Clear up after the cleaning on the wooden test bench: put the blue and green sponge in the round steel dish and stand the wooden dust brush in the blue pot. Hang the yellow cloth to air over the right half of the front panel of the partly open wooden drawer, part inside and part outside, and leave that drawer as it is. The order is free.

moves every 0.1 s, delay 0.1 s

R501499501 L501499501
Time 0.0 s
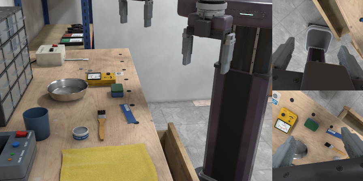C525 R500550501500600500578500438094e530435526 L544562423500600500422500562094e581453451

R501502501 L501502501
R501509500e499509499 L501509500e500510500
R501517500e500518500 L501517500e500518500
R501522500e500523500 L501522501e499523499
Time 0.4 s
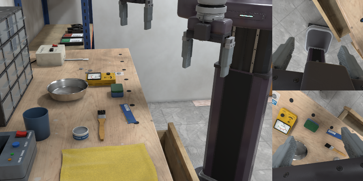C525 R500555501500600500578500438094e529439525 L544567423500600500422500562094e581457451

R501525500e497523498 L501525501e498524499
R501522501e498522499 L501522500e499522499
R501519501e500520500 L501519500e500521500
R501516501e502519502 L501516501e501519501
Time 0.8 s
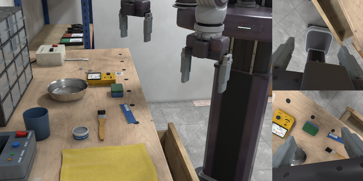C525 R500564501500600500578500438094e529447525 L544576423500600500422500562094e580464451

R502510501e504515503 L501511501e502514502
hold
hold
hold
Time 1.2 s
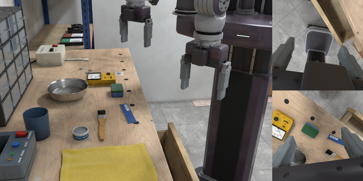C525 R500568501500600500578500438094e530452526 L544580423500600500422500562094e581470451

hold
R500500500
R500501500500502500500
R499503500500505500500 L502499501
